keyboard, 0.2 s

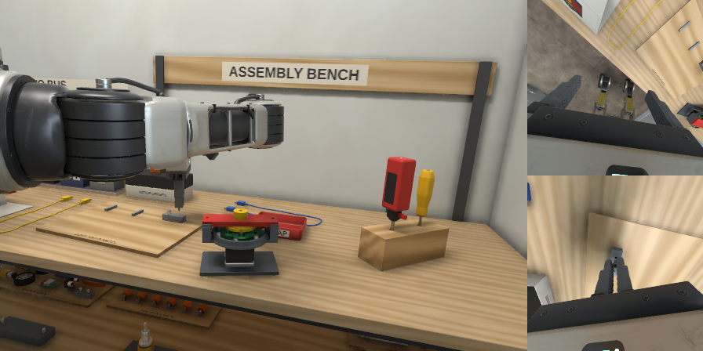R -204 264 830, 0 100 0, 10 0 -99, 8. L -585 38 687, 0 100 0, 97 0 25, 110. Base. Camera 1176, 1 22 98, 100 -5 0

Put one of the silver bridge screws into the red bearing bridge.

R> r1 s1 x8
